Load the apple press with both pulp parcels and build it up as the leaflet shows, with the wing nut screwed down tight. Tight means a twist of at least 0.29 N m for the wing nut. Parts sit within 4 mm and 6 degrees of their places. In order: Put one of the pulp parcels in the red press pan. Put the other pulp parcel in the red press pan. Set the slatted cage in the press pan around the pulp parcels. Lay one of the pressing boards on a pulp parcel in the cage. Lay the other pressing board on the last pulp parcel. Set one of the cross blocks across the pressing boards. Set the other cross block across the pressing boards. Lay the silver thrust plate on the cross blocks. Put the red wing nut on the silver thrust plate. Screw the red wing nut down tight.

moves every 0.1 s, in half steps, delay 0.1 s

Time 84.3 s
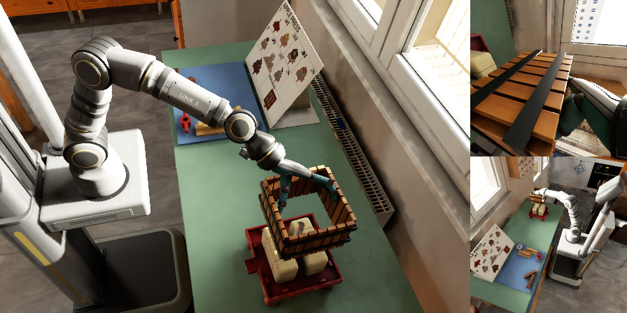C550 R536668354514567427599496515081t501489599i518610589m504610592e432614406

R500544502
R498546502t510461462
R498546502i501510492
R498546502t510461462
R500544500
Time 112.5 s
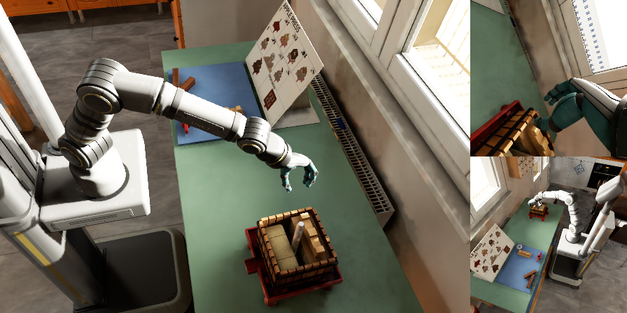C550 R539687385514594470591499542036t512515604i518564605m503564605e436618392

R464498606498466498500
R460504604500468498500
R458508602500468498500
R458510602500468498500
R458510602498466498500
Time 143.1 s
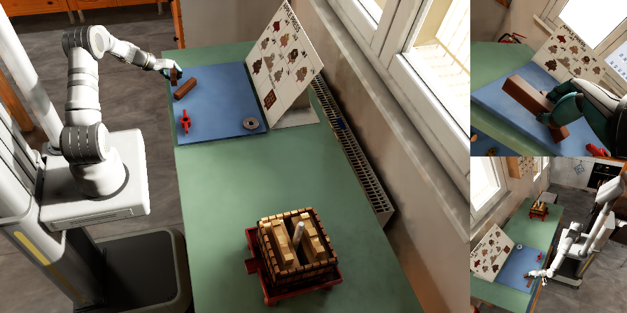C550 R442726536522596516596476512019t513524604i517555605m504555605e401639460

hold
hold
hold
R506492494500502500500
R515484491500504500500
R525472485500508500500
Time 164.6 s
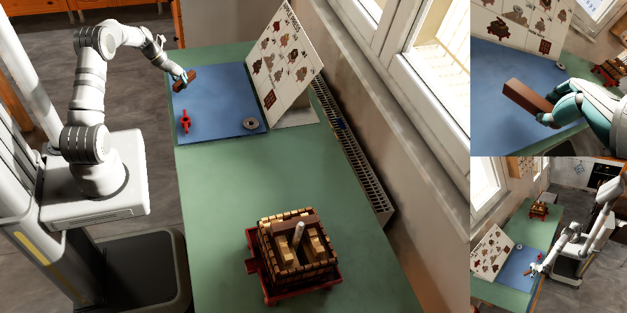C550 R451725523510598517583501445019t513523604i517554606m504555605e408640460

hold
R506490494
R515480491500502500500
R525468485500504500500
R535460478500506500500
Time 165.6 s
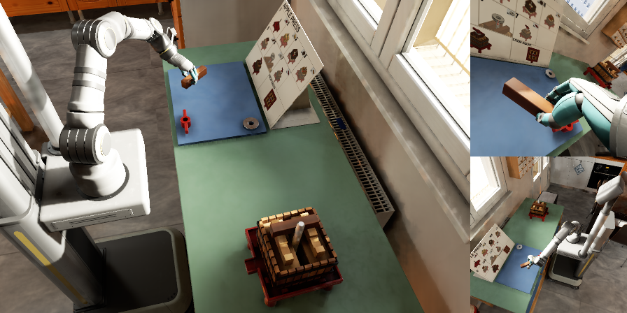C550 R462713514512598516580501439019t513523604i517554606m504555605e412632454

R556450433500510498500
R556452431500510500500
R554456429500510500500
R554458429500512500500
R552460429498512498500
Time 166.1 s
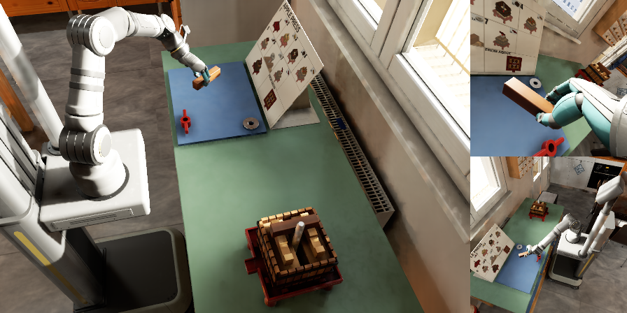C550 R475702500513598516575500434019t513523604i517554606m504555605e415624445

R551460425498512498500
R549464423500510500500
R547466421500510500500
R547466421500510500500
R545468419500510498500
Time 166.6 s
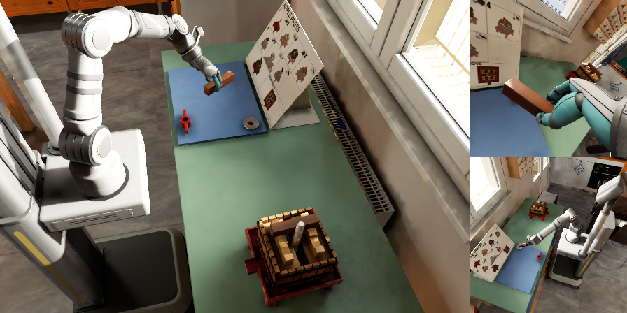C550 R485695484515598514569500428019t513523604i517554606m504555605e416618436

R545468417500510498500
R545472415500510500500
R543472416500510500500
R543474416498510500500
R543476416498510500500
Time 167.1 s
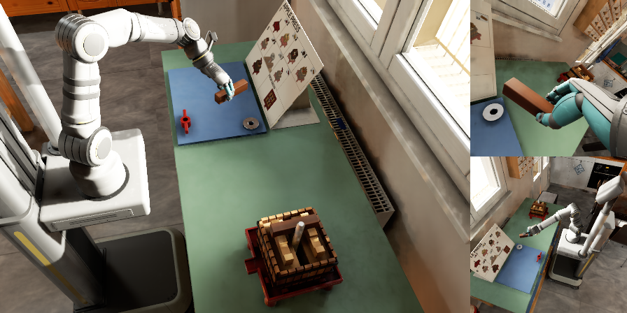C550 R496688465517598513563499422019t513523604i517554606m504555605e417614425

R543478414500510500500
R541478412500512498500t503518495m499494498
R537480412500512498500
R537480414500510498500
R537482414500510500500
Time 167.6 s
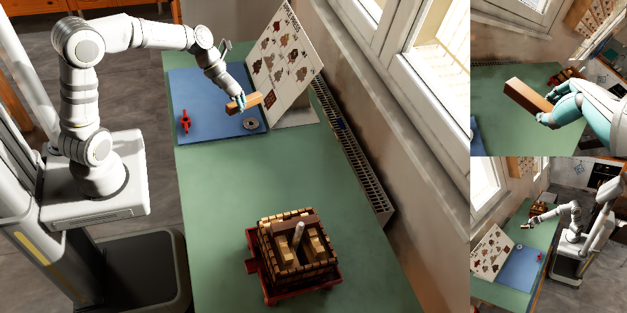C550 R504684448518598512557499418019t514523604i517554606m503554605e417612420

R535482414500510500500
R533482412500510500500
R533484410500510498500
R534484408498510498500
R534484406498510498500
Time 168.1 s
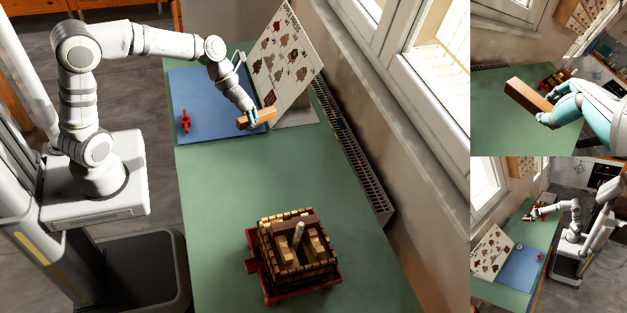C550 R513680428520598510550499414019t514523605i517554606m503554605e418611415

R532484406500510500500
R532486406500510500500
R532488406500510498500t501518494m501495498
R530488406500510498500
R528488405500510498500
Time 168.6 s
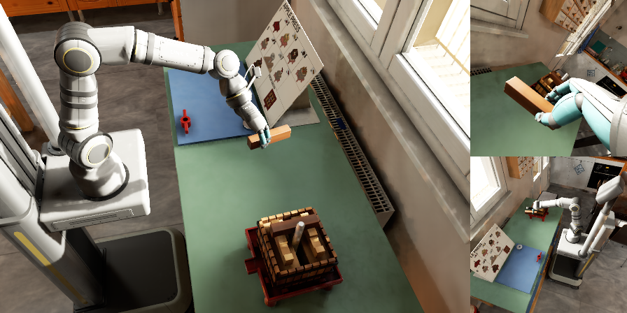C550 R519677409521597509545499411019t514523604i517554606m503554605e420611413

R526490405500512500500
R524490407500512498500
R520492405500510498500
R518492405498510498500
R516492405498510500500
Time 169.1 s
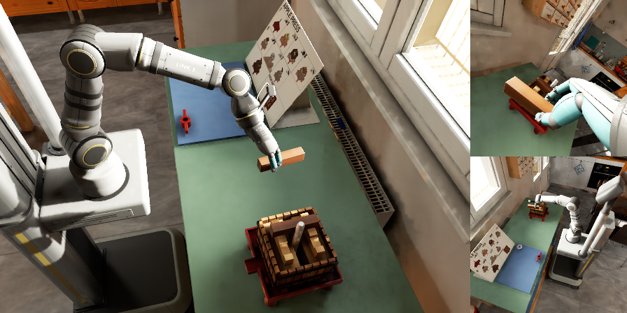C550 R524675389522597507537499407019t514523604i517554606m503554605e424612413

R518494405500510500500
R518496405500510498500t500518494
R518498403500510498500
R514498403498510498500
R512498403500510498500
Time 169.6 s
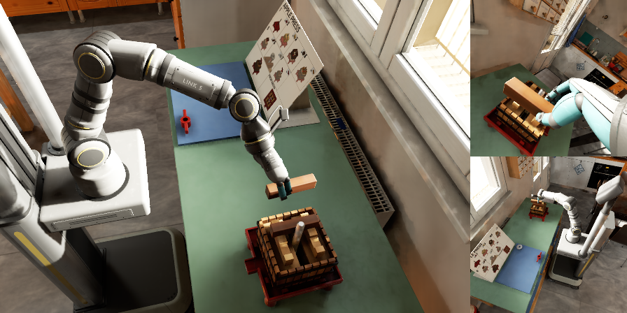C550 R528674368523597505530498405019t513523604i517554606m503555605e431614411

R512498407500510498500
R508500430
R505500454
R504498470
R508496470
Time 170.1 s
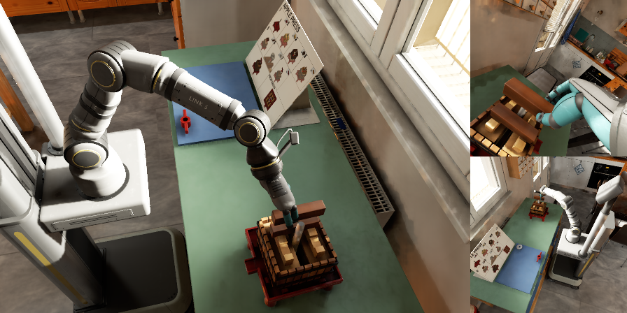C550 R530674353523597504525498403019t513523604i517554606m503555605e438618408

R510500463
R513506457
R512518459
R510528467
R507540480
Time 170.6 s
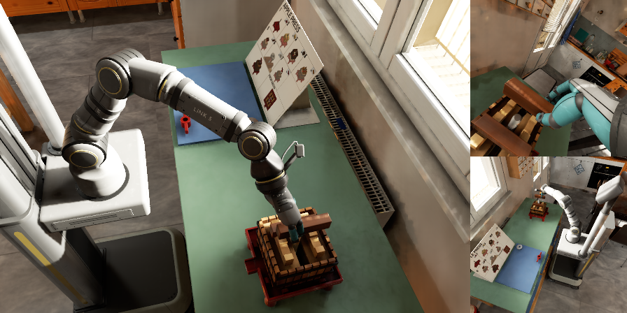C550 R533676345523597504525498403019t513523604i517554606m503555605e442620405

R505546490
R504548498
R502550500
R502544502
R502538502
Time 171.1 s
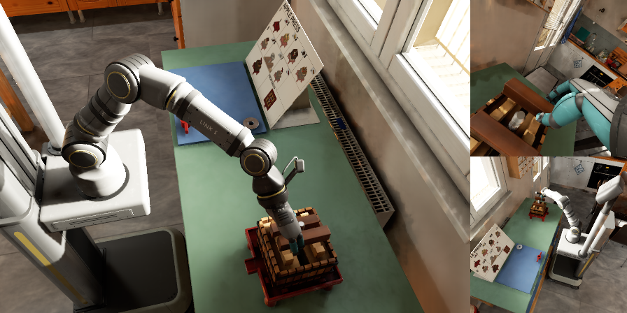C550 R534686343524597504525498403019t513523604i517554606m503555605e446623404

R502530502
R500522500
R500512500
hold
hold
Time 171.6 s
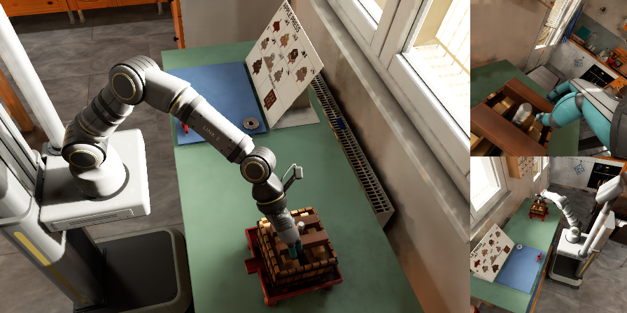C550 R534692343524597504525498403019t513523604i517554606m503555605e448624405

R500500500
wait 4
R498500500
hold
hold
hold
R502500502
R504502506
R504504508500500502500
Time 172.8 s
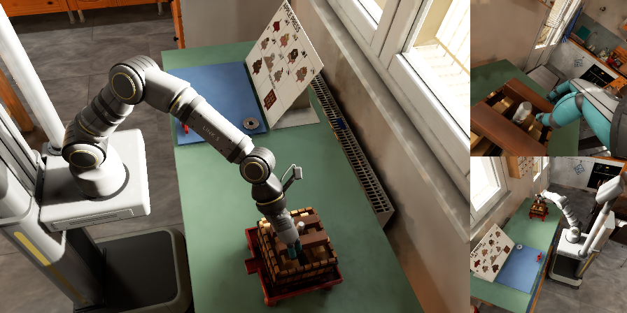C550 R534692343524597504525498403019t513523604i517554606m503555605e448624405

R504504508
R504504506
R504506506
R502508504
R502510502
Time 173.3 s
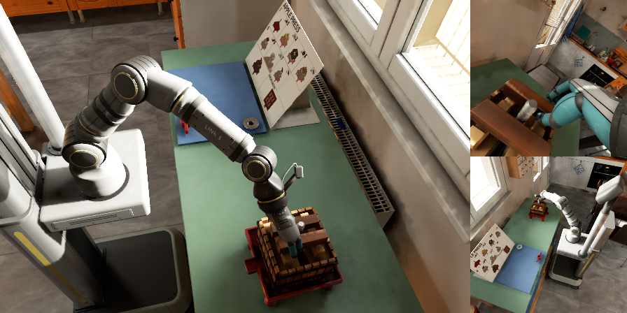C550 R534693345523597504525498403019t513523604i517554606m503555605e448625406

R500508500
hold
hold
hold
R500504500
R502508500
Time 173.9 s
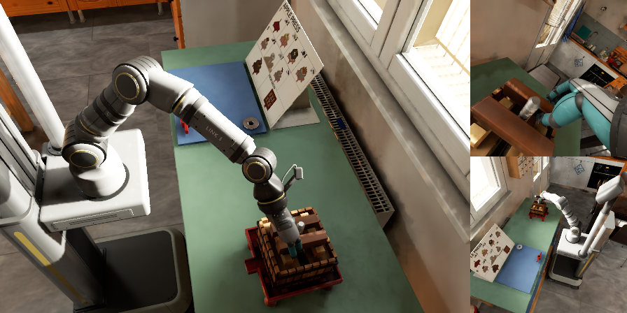C550 R534695345523597504525498403019t513523604i517554606m503555605e449625406

R502510500
R502510500500500498500
R500510500
R500510500
hold
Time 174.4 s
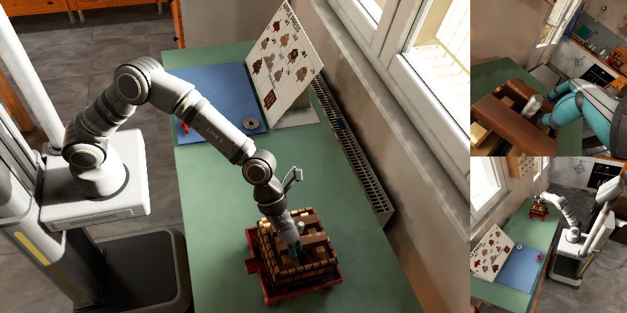C550 R535696345524597504525498403019t513523604i517554606m503555605e450626406

hold
Rt501514496i500490497m500496499
Rt500505499i500497499m500499500
R498508502t500499500i500501500m500501500
Rt500499500i500501500
Rt500499500i500502500m500502500
R500506500t500498500i500502500m500503501
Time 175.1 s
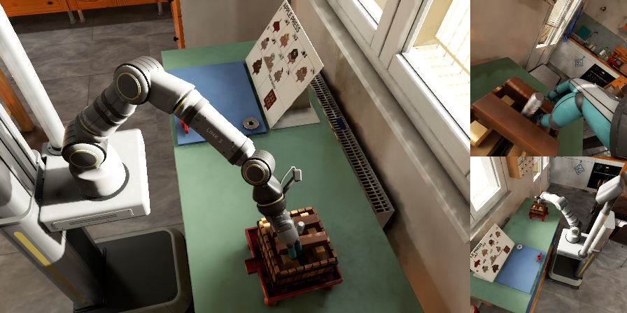C550 R534697345524597504525498403022t513521605i517556606m503555604e449626407

Rt500497500i500504500m500506501
Rt500497500
Rt500498500m500507502
Rt500499500m499507503
Rm499508503
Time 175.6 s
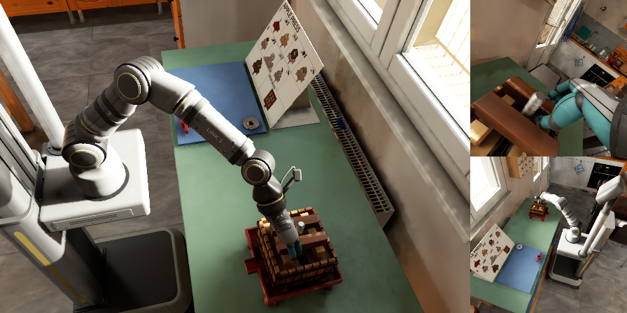C550 R534697346524597504525498403028t513518605i517560606m504556603e450626407

Rm499508503
Rm500509503
hold
R500504496m500510503
R500496496
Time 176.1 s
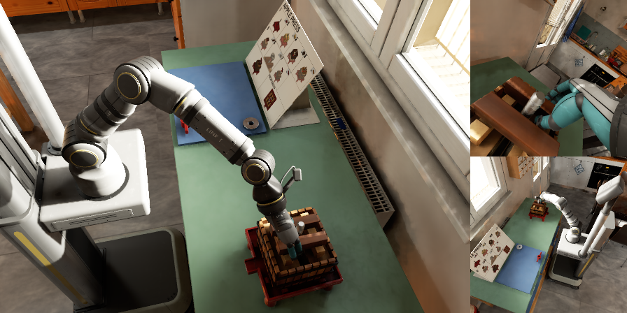C550 R534697346524597504525498403028t513518604i517560606m503557604e449626407

R498488496m499511503
R492470496
R484450495m500502501
R474424494i500501500m501494499
R468412496
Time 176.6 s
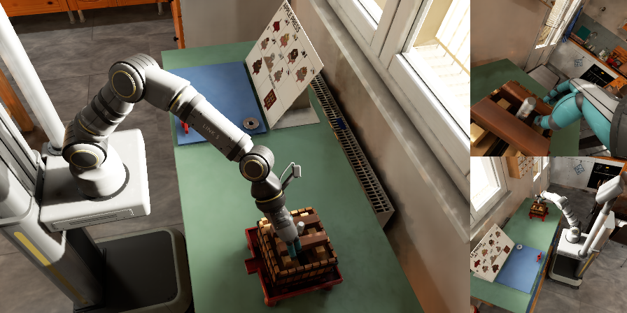C550 R533691345524597504525498403033t513518604i517560606m503567607e447624406

R474432496t500501500m500495499
R486464499
Ri500499500
R502498500
hold
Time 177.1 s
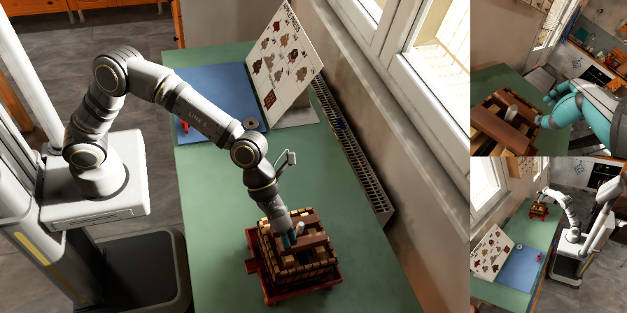C550 R529681345524597504525498403030t513518605i517560606m503561606e441619406

hold
R499498512498496502500
R496494526498492502500
R493490544498488502500
R488486559498484502500
R487486581498478502500
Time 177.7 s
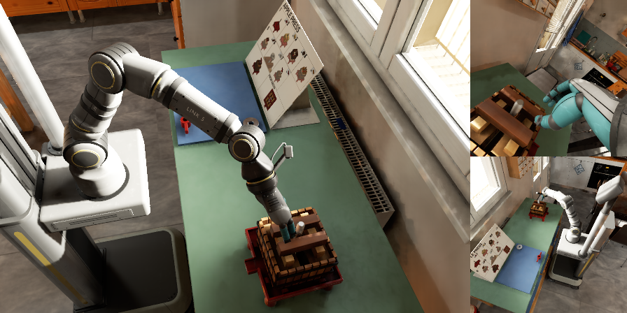C550 R528680349523597504530497405029t513518605i517560606m503561606e438618407

R484488599496474504500
R485492609496470504500
R485496609496470504500t500498500i500503500m500502500
R485500609496470504500t500492500i500508500m500508500
R487504611496470506500t500487500i500513500m500513500
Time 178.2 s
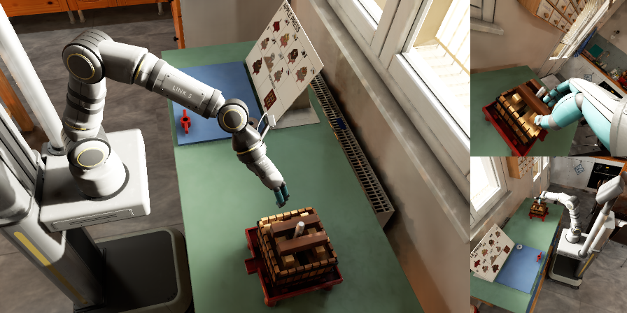C550 R524678373520598505550494414035t513516605i517563606m503563606e424612409

R487506613496468506500t500483500i500516500m500516500
R489506614498468506500t500486500i500513500m500513500
R491508614498468504500
R491512612496470504500i500503499
R491516610496470504500
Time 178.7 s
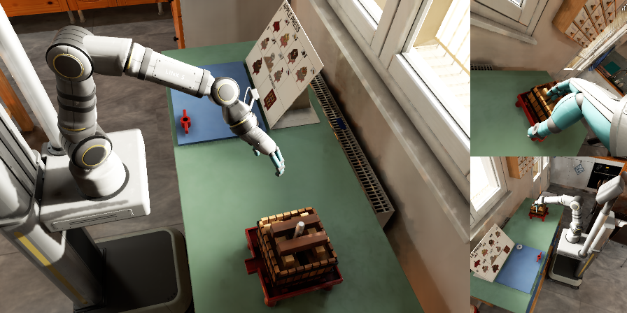C550 R522679396516599506568494427070t513498605i518580606m503580606e419611408

R494520608496470504500
R494522608496470504500
R494524608496470504500
R494526606496470504500
R496530606498468504500
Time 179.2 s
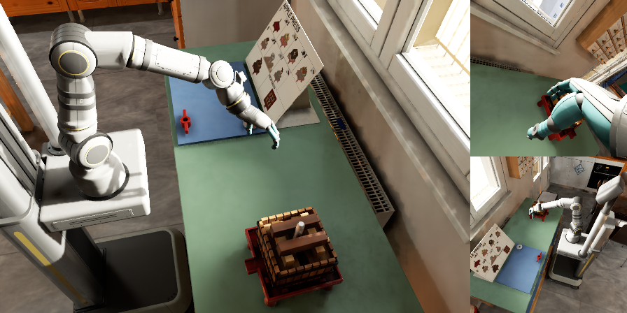C550 R519683420512599505582493444071t513498605i518581605m503581606e418611411

R496536608498468504500
R496540608496468504500
R496544606496470504500
R498548602496470504500
R498550600498470504500
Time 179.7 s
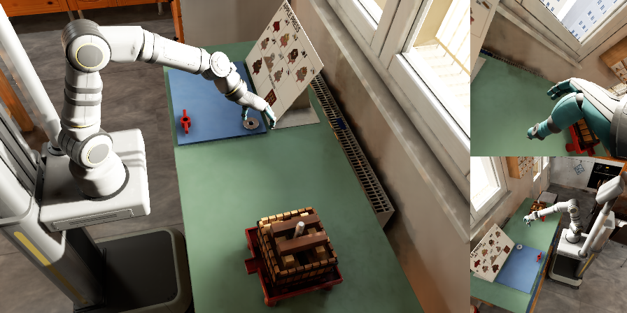C550 R518692443508600504593494464071t513498605i518581605m503581606e422613418

R496552600498468504500
R496556598496468504500
R498560594496470504500
R500568592496470504500e529538558
R501576586498470504500
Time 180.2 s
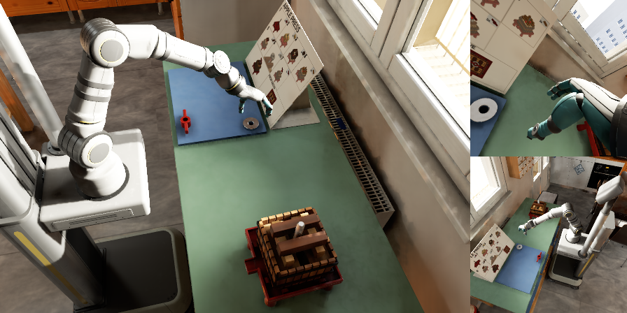C550 R517704465504600502599496487071t513498605i518581605m503581606e428618428

R501582580496468502500
R502584572498470502500
R501580558498472502500
R501572542498476502500
R500558526498482502500
